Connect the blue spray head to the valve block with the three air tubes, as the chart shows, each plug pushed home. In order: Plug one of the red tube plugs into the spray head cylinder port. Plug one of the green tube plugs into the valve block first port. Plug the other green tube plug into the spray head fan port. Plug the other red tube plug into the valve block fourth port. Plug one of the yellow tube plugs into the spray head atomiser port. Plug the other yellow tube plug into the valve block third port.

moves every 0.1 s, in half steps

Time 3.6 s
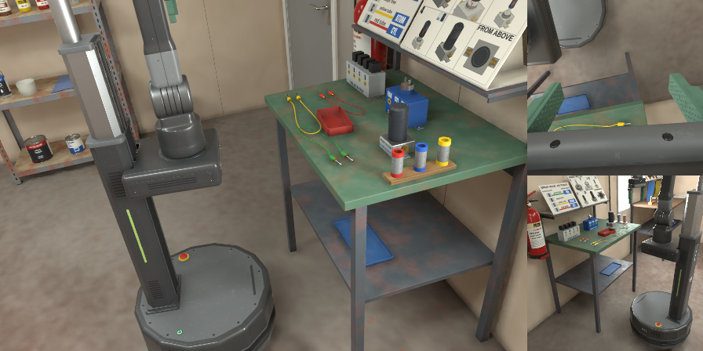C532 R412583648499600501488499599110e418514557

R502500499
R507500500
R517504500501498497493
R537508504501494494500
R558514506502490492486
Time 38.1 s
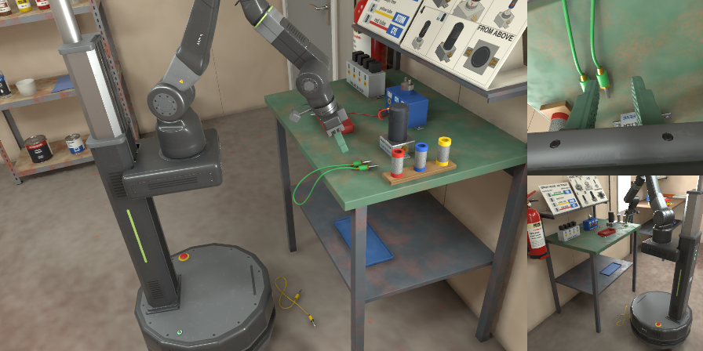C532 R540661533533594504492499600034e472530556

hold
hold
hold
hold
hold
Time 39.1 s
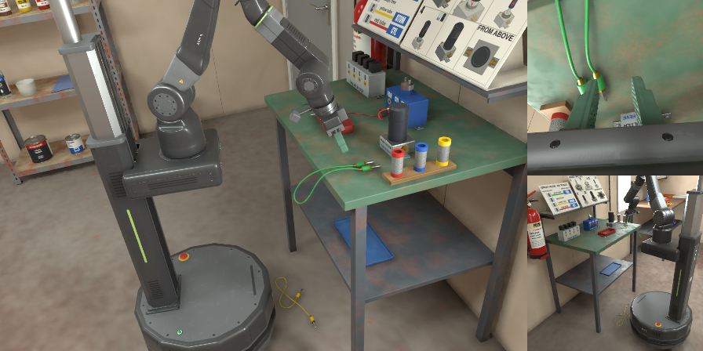C532 R540661533533594504492499600034e472530556

hold
hold
hold
hold
hold
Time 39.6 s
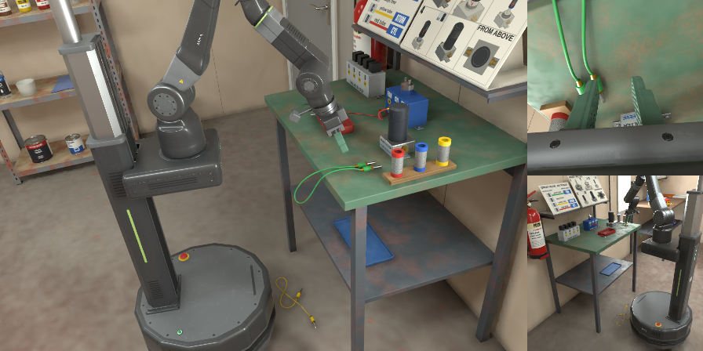C532 R540661533533594504492499600034e472530556

hold
hold
hold
hold
hold
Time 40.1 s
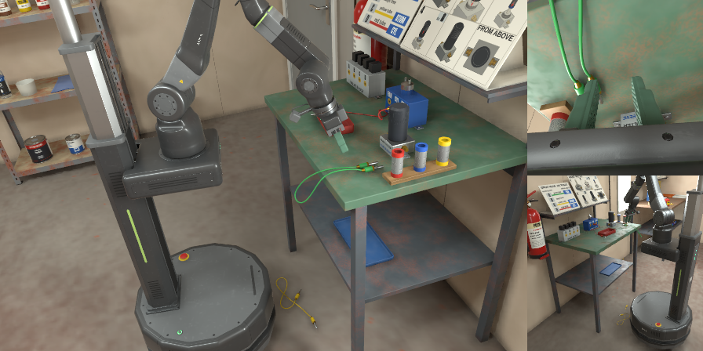C532 R540661533533594504492499600034e472530556

hold
R515506490500494500494
R534512479500488500500
R550520470500486500500
R556522468500484500504
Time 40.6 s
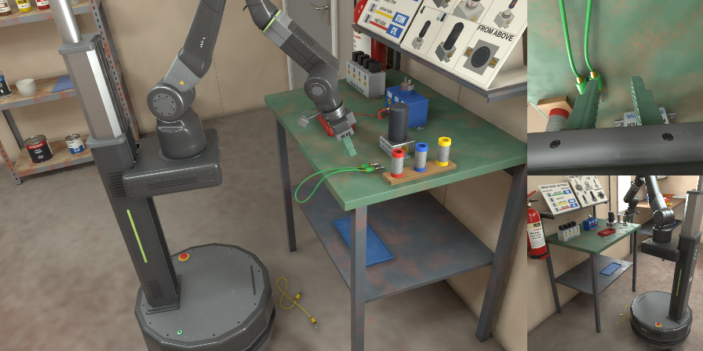C532 R546664529533594506485499599027e478534553

R553520471499484498500
R543514475499486498500
R523508487
hold
hold
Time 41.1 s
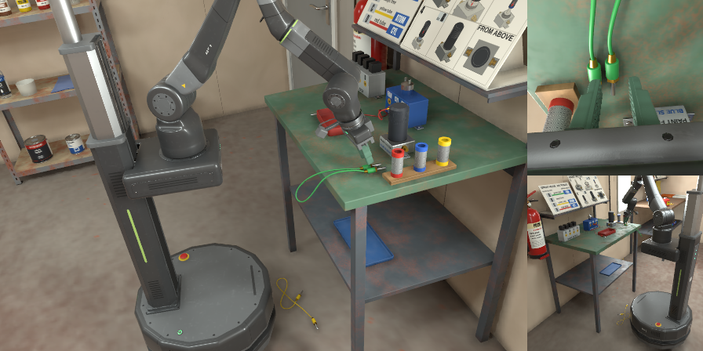C532 R556668524532594509476499597028e485541549

hold
R498498501
hold
hold
hold
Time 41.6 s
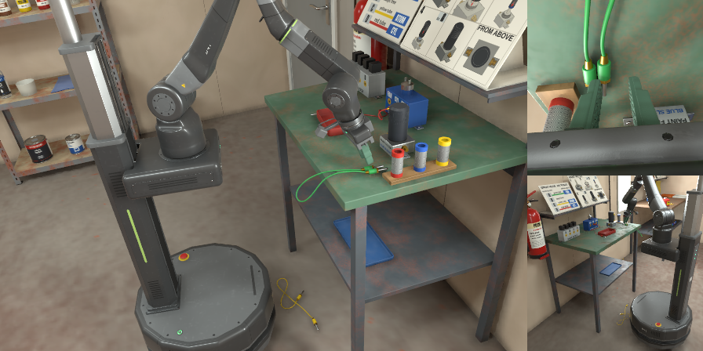C532 R556667524532594509476499597028e485540549

R502514492500504500500
R504528485500510500500
R503530486500512500500
R500520493500510500500
R499520498500506500473
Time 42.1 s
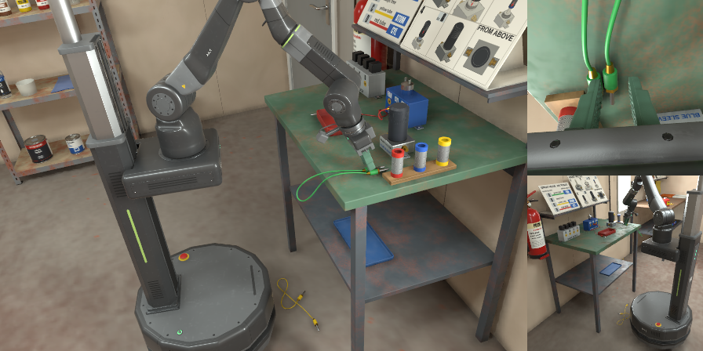C532 R557671521534594506483500599027e487543547

hold
hold
hold
hold
R498522504
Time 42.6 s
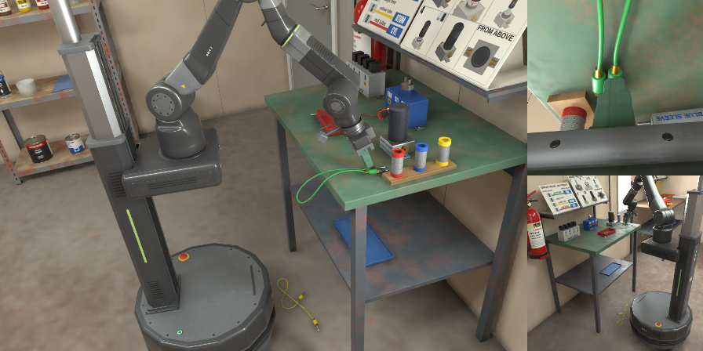C532 R557671521534594505484500599000e487543548

hold
hold
hold
hold
hold
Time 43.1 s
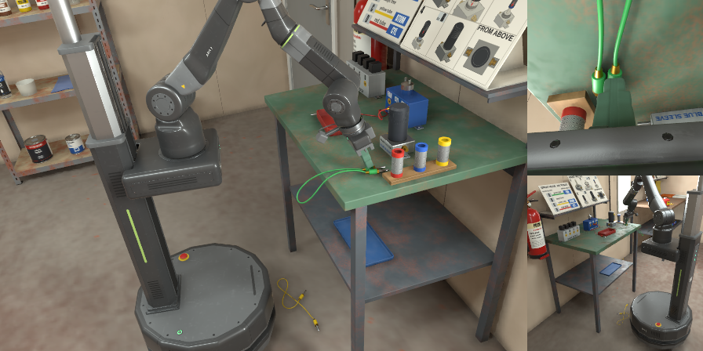C532 R557671521534594505484500599000e487543547

hold
hold
hold
hold
hold
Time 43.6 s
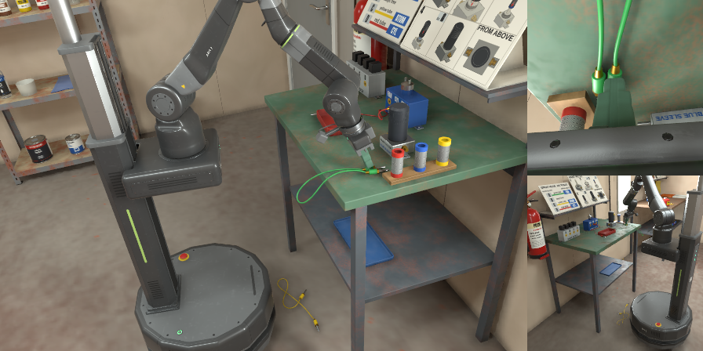C532 R557671521534594505484500599000e487543547

hold
hold
hold
hold
hold
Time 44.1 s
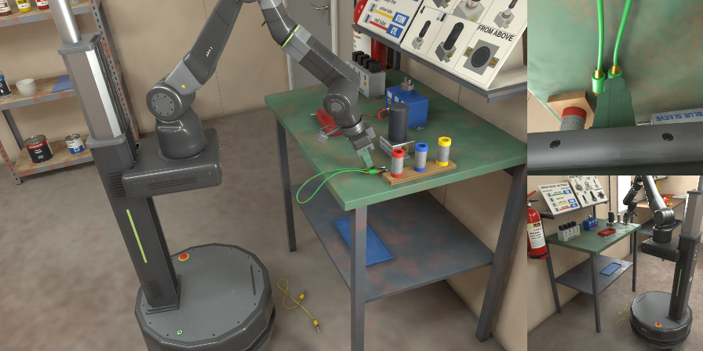C532 R557671521534594505484500599000e487543547

hold
hold
hold
hold
hold
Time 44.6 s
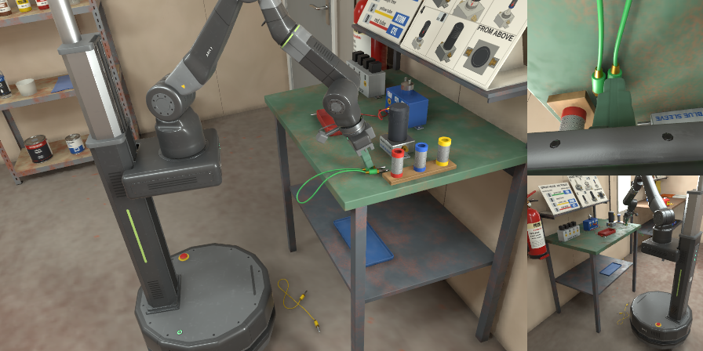C532 R557671521534594505484500599000e487543547

hold
hold
hold
hold
hold
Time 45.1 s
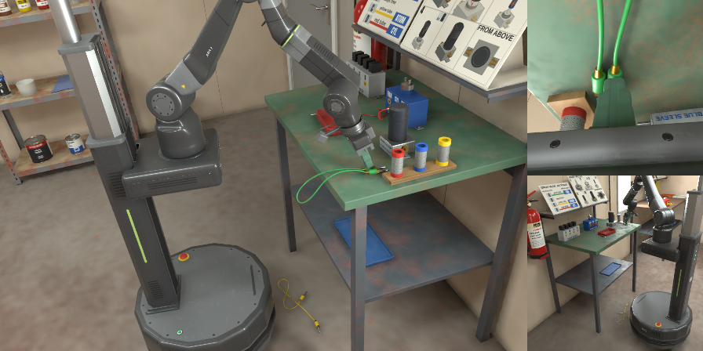C532 R557671521534594505484500599000e487543547

hold
hold
hold
hold
hold
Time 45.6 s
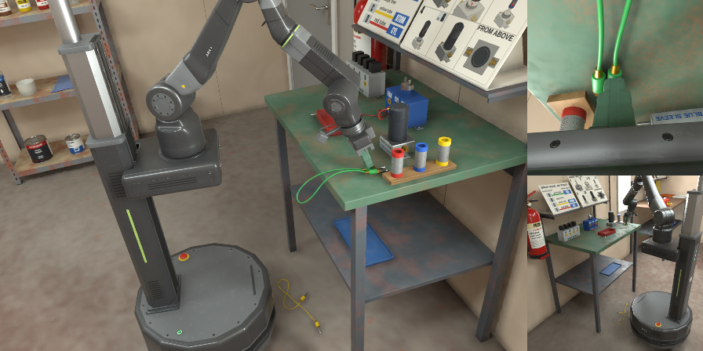C532 R557671521534594505484500599000e487543547

hold
hold
R498504504502500503520
R493488505
R485482503500504500500
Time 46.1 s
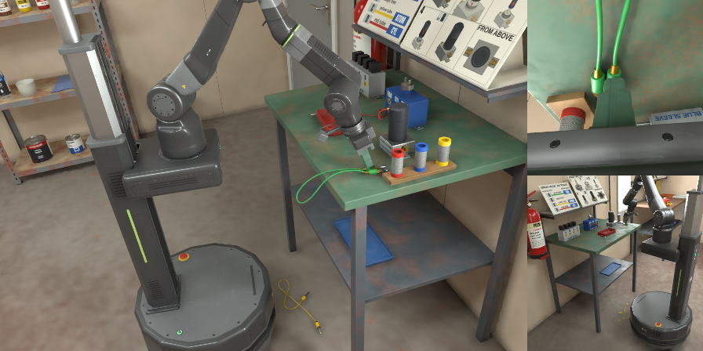C532 R556670521533594506484499599000e486542548

R472482502499508498500
R467492501500510500500
R470502499500510500500
R480512499500506500500
R490518500
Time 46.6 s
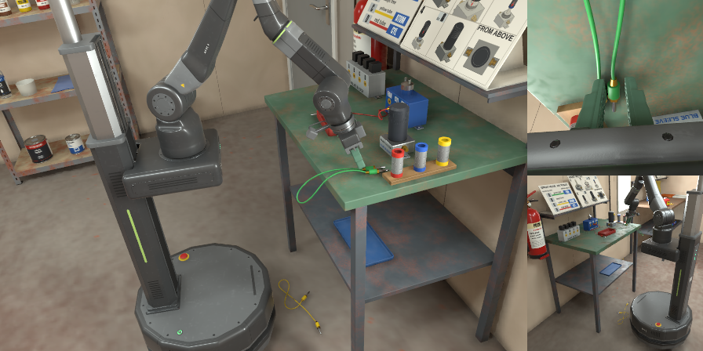C532 R550670521533594504491499600020e483539548

R496518501
R498516501
R497510502
hold
hold
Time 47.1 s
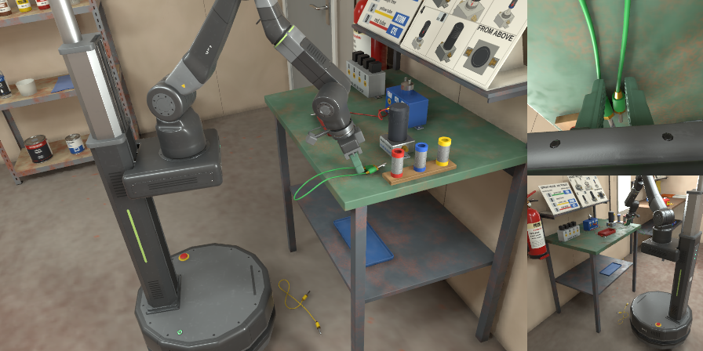C532 R549673521533594504491499600020e485541548

R498498501500500500480
hold
hold
hold
hold
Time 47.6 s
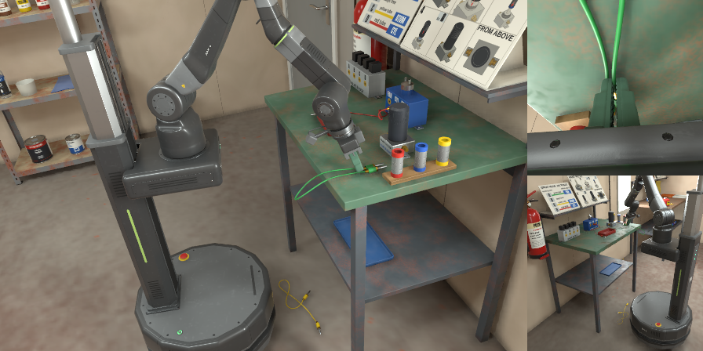C532 R549673521533594504491499600003e485541548

hold
hold
hold
hold
hold
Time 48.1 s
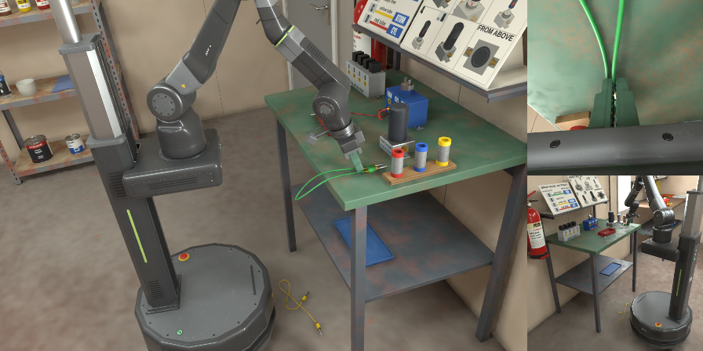C532 R549673521533594504491499600003e485541548

R499500503
hold
hold
hold
hold
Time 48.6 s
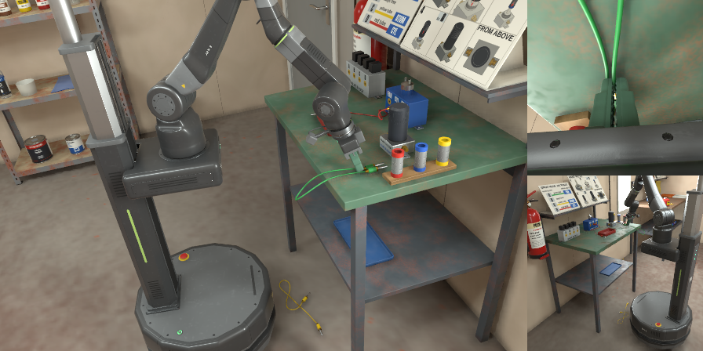C532 R550673521533594504491499600003e485541548

hold
hold
hold
hold
R496494505
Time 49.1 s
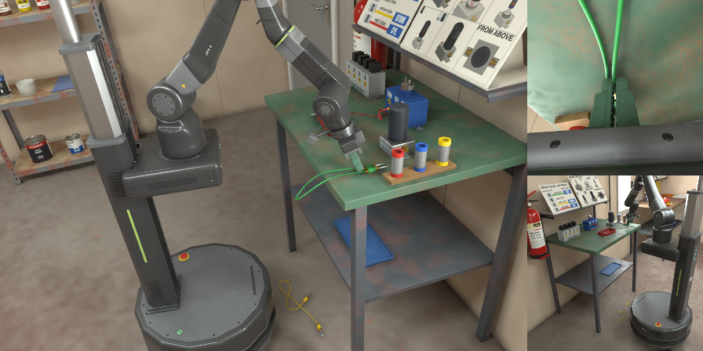C532 R550673521533594504491499600003e485541548

R495490511500496500500
R494488523500492500500
R492490535500490500500
R488494542500488500500
R486498544500490500500
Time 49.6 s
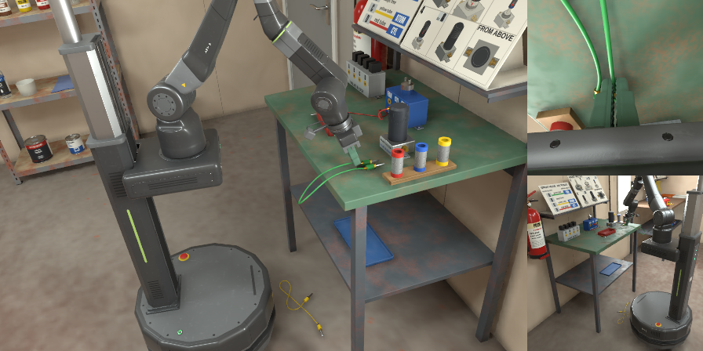C532 R548671528533594506485499599003e483539551

R488500542500490500500
R490502541500490500500
R491506536500492500500
R492508527500494500500
R495506518
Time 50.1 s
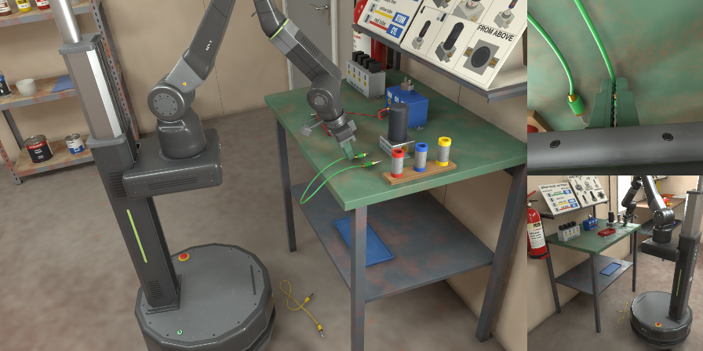C532 R546673537532594508477499597003e483538556

R497502509
R496500505
hold
hold
hold
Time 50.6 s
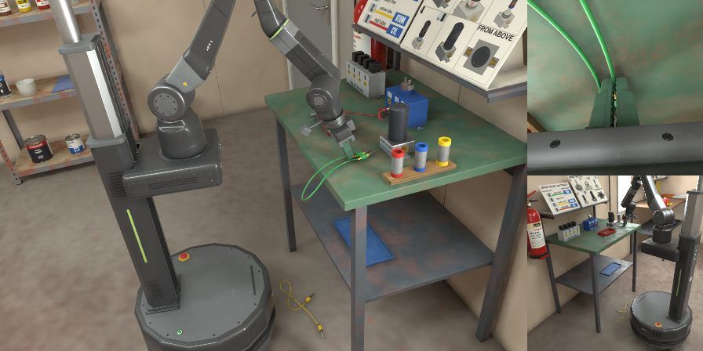C532 R546673539532594509477499597003e483538556

hold
hold
hold
hold
hold
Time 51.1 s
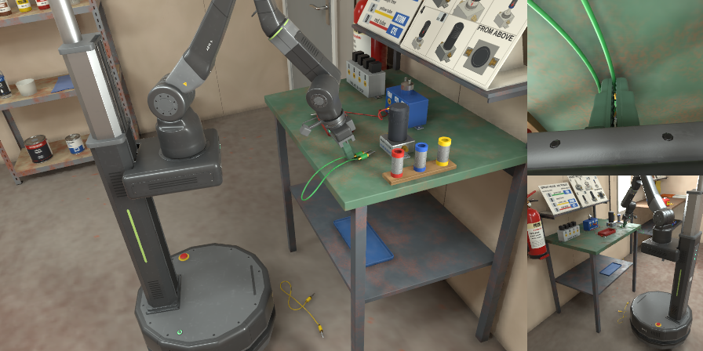C532 R546673539532594509477499597003e483538556

R499494506
R501488512500498500500
R504478524
R508472536500498500500
R512476545
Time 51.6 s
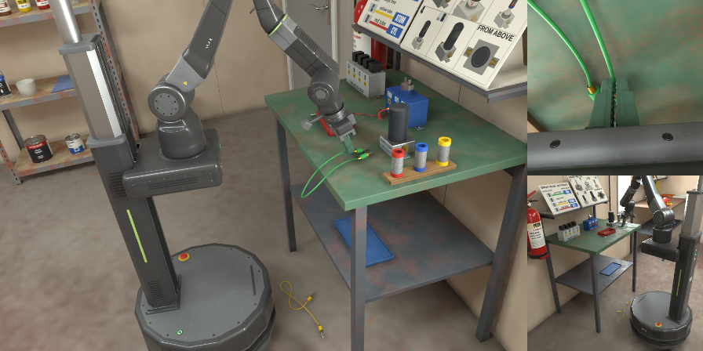C532 R547669543532594509475499597003e481536559

R515488550
R520496550
R521496548501502497500
R522496546501504497500
R522496546500504500500
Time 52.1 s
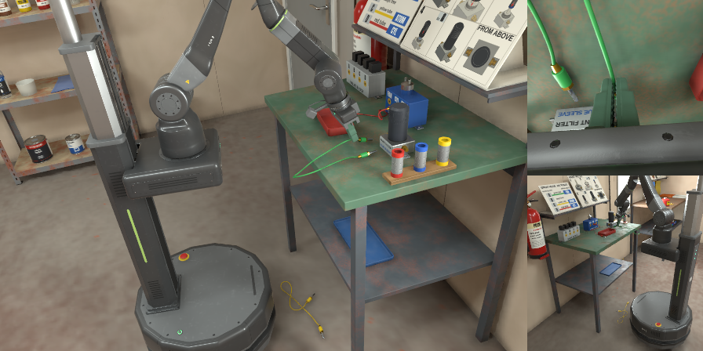C532 R553668556533594508477499597003e482536567

R526498545500504500500
R530500543500504500500
R531508534502506499500
R531516527502506499500
R525520519500504500500
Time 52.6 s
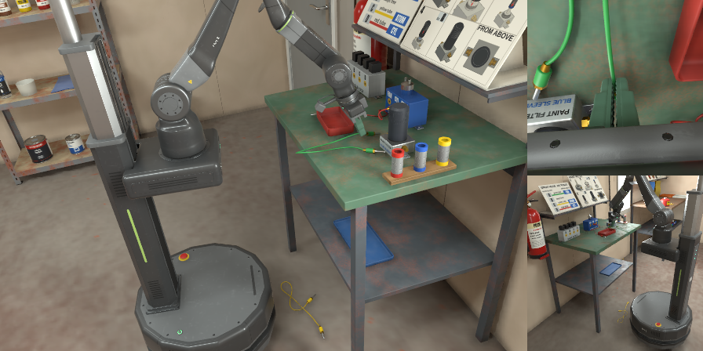C532 R561670566533594507481499598003e486540573

R519520514500504500500
R510514508
R505508504
R501502502
hold
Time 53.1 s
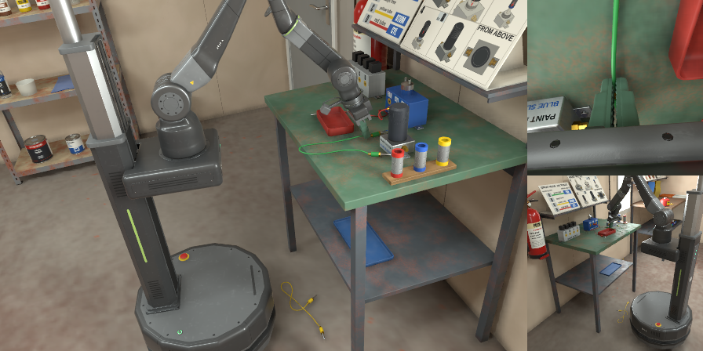C532 R564673568533594507483499599003e490544575

hold
hold
hold
hold
hold
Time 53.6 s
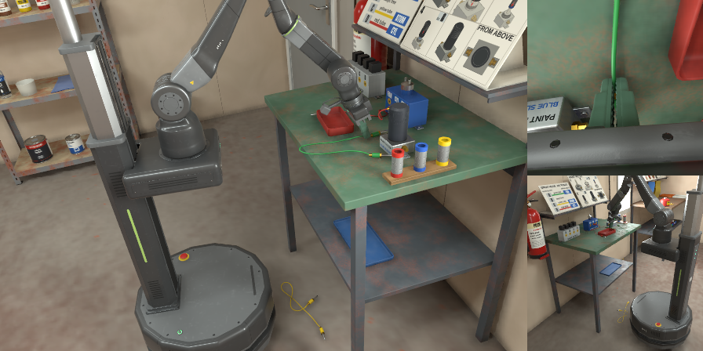C532 R564673568533594507483499599003e490544575

hold
hold
hold
hold
hold
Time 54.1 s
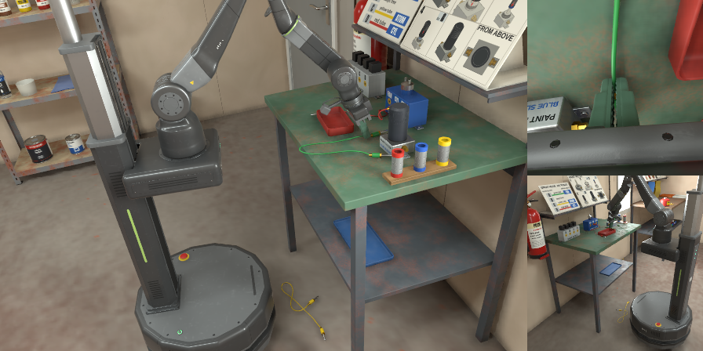C532 R564673568533594507483499599003e490544575

hold
hold
hold
hold
R498500501500500500529
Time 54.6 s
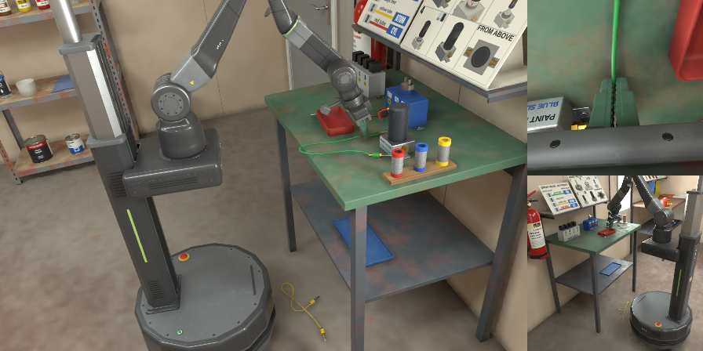C532 R564673568533594507483499599003e490544575

hold
hold
R499498498
hold
hold
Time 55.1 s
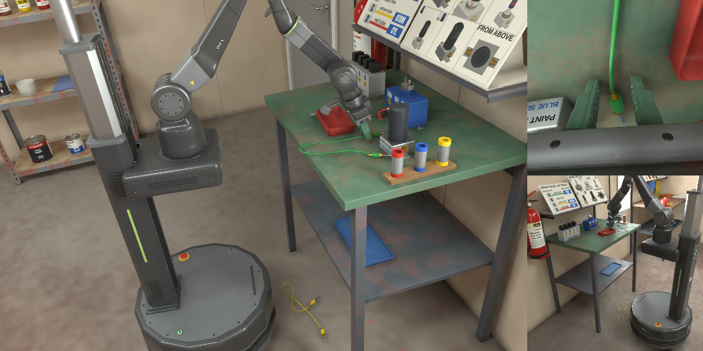C532 R564673568533594507483499599032e490544575

R500498500
R507498503500494500500
R516500506500488500500
R526502506499484498500
R528502505500482500500
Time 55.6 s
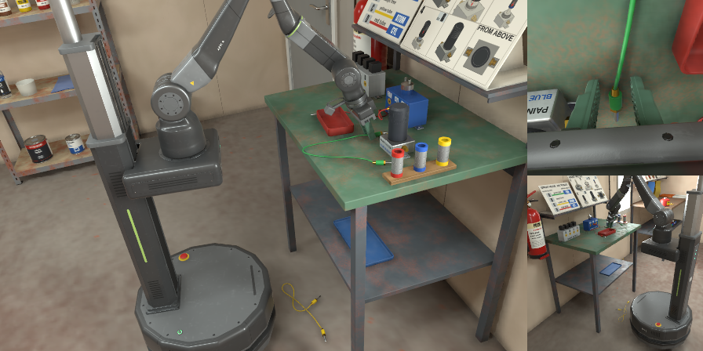C532 R568674569533594509476499597032e492545575

R525500505500482500500
R518500505500486500500
R508500502
hold
hold
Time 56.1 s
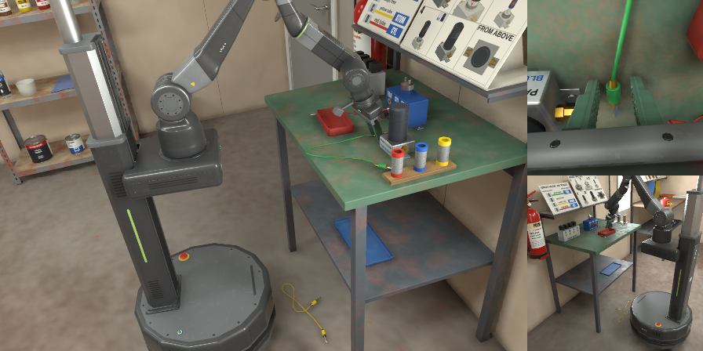C532 R572674570531594512466499594032e494548574

R498498501500500500468
hold
hold
hold
hold
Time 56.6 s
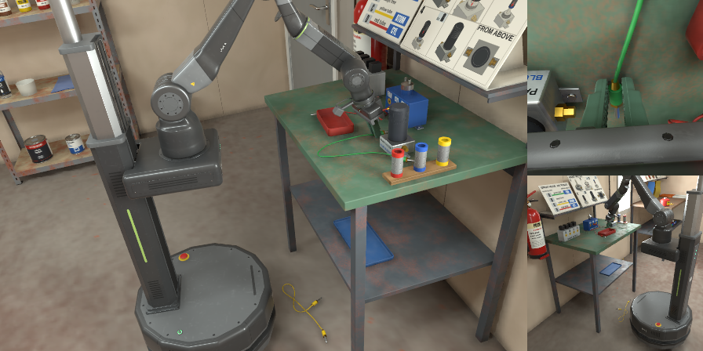C532 R572674570531594512466499594014e494548574

hold
hold
hold
hold
hold
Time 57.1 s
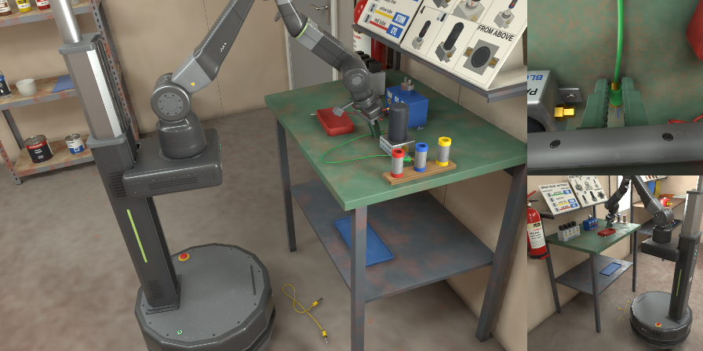C532 R572674570531594512466499594014e494548574

R498498497
hold
hold
hold
hold
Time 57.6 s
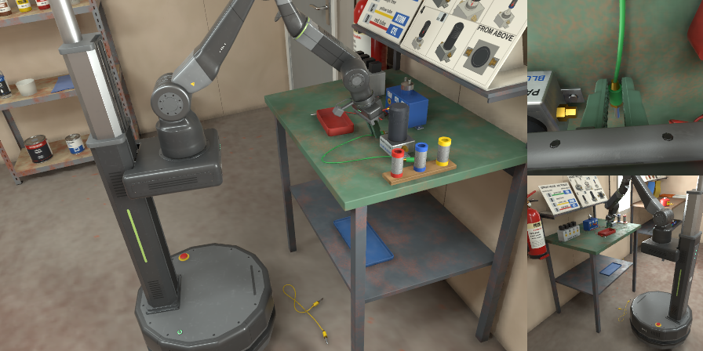C532 R572674570531594512466499594014e494548574

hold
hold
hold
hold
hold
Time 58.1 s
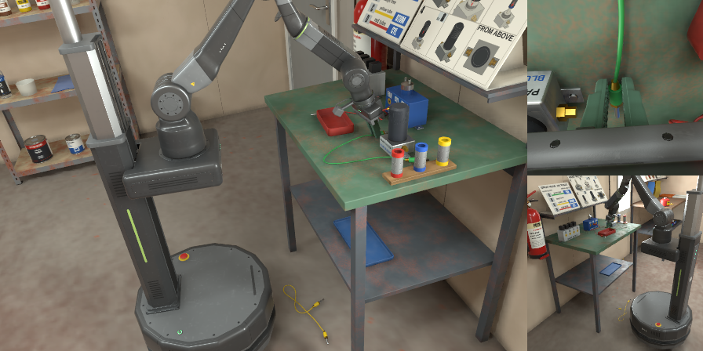C532 R572674570531594512466499594014e494548574

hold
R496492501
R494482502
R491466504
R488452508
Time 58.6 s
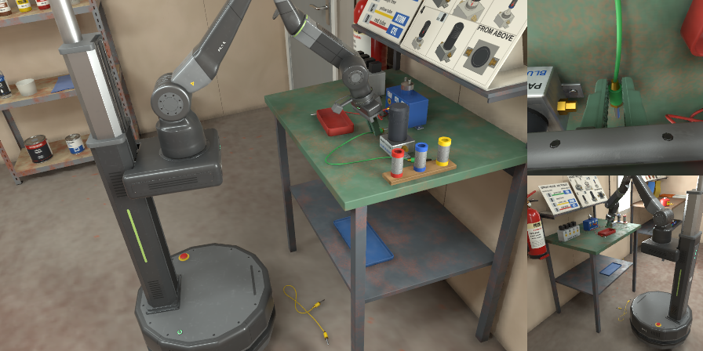C532 R571670570531594512466499594014e492545574

R481444518
R473446531
R469454543
R469460550500502500500
R473468555
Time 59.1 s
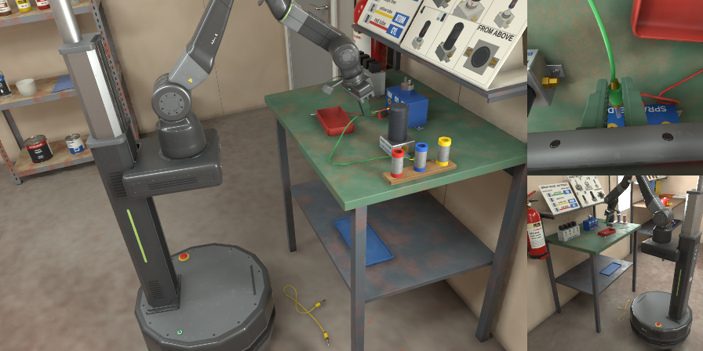C532 R565658579531594512467499594014e481536578

R475472559
R474478561
R476482563
R481490567
R485496569
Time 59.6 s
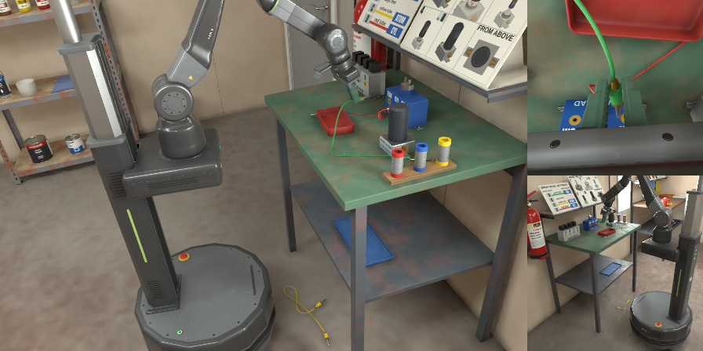C532 R559653596531594511467499595014e474533585

R485500569
R486500568
R487498570
R487500570
R487500570
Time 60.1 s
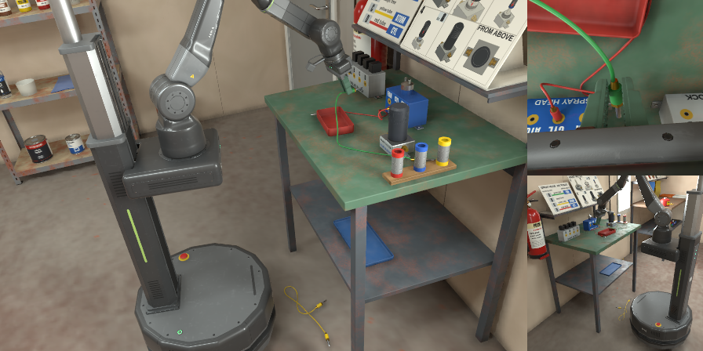C532 R556653615531594511467499595014e472534594

R487500570
R489500568
R489502568
R489500568502502499500
R489500568
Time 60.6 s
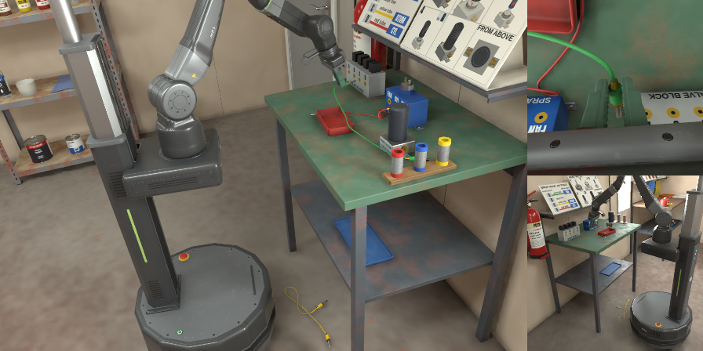C532 R553653633532594511468499595014e470536603

R488502567
R491502567
R491506567
R491510567
R491512567
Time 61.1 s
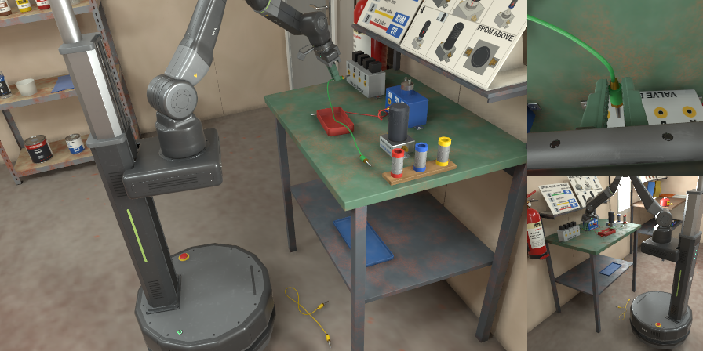C532 R551655652532594511468499595014e470541613

R492516566
R494518565500502500500
R494518565
R494516562
R495516557
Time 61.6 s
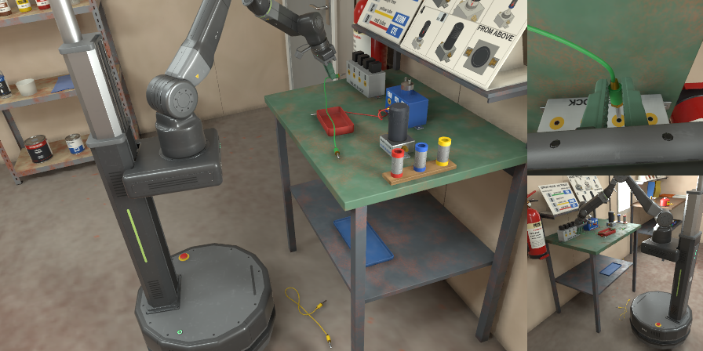C532 R550660670532594510469500595014e470548624

R498514550
R502510542
R504508531
R506506523
R506502515
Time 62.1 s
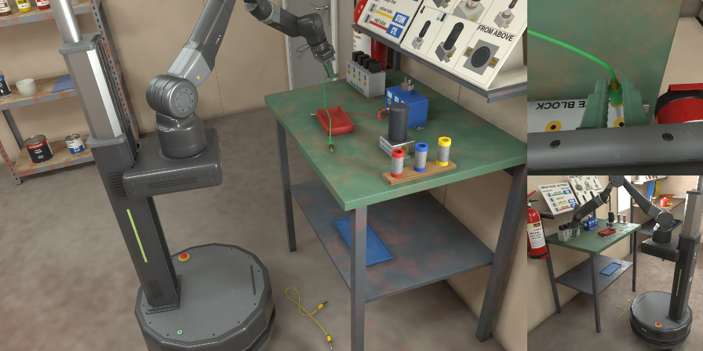C532 R551664681532594511469500595014e471555630

R503500508
R501500502
hold
hold
hold
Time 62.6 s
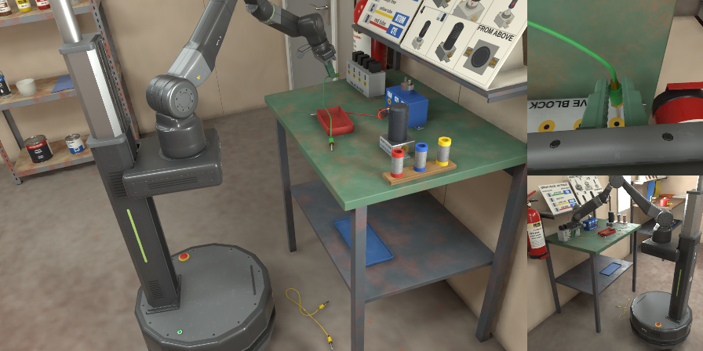C532 R551664682532594511469499595014e472556631

R499496498
hold
hold
R503496498501504502500
R509496499499508503500
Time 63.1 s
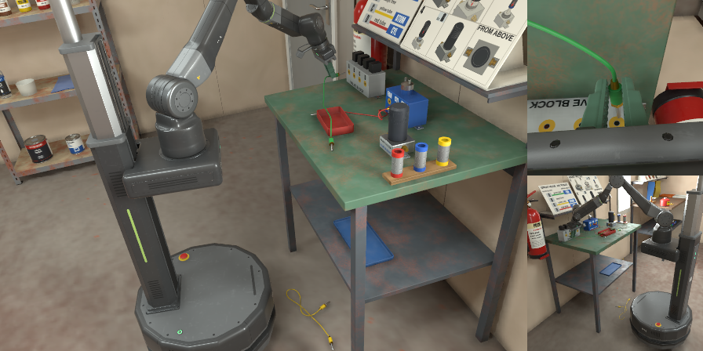C532 R552664682531594511470499595014e472556631

R513496501499508503500
R514496503
R510496500
R504498499
hold
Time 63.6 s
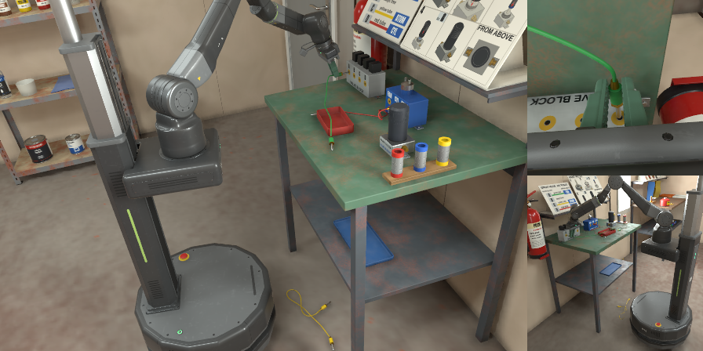C532 R555664683530595509473499596014e474558632

hold
hold
hold
hold
R498496497
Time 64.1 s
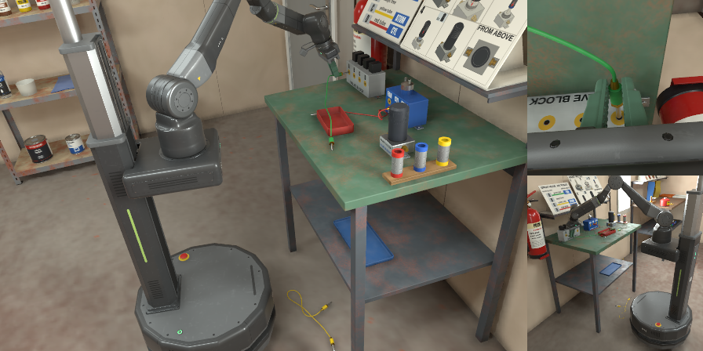C532 R555664683530595509473499596014e474558632

hold
hold
hold
hold
R506498501
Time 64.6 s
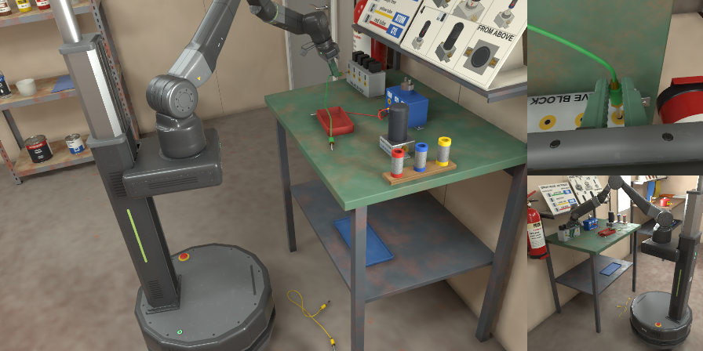C532 R555663683530595509473499596014e474558632

R512498504
R518500505
R517498503
R517498503
R521498505
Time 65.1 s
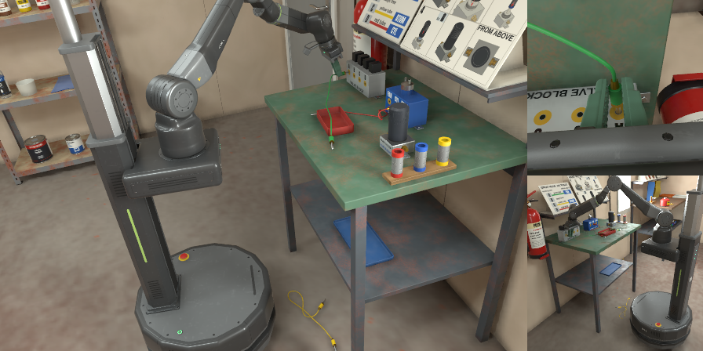C532 R559663684530595509474499596014e476561633

R522498504
R523498506
R526498506
R525500505
R519500504
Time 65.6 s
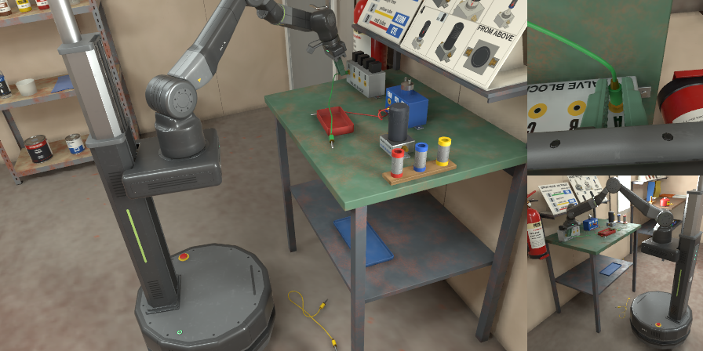C532 R562663685529595508474499596014e478564633

hold
R507500500
R503500498
R501500497
R498500497
